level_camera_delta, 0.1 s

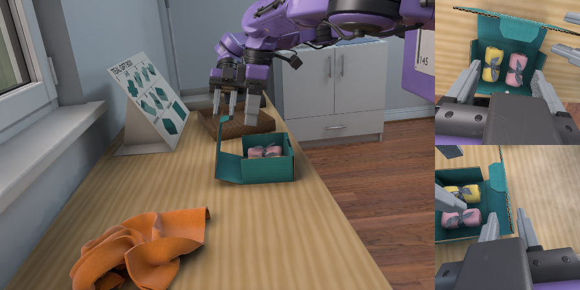R -12 259 913, -19 70 -69, -98 -19 7, 30. L 54 247 834, -20 98 2, 7 0 100, 80. Base. Camera 1172, -4 35 93, 99 11 0

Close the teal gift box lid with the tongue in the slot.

R504479502502500497500 L521508500500500502500
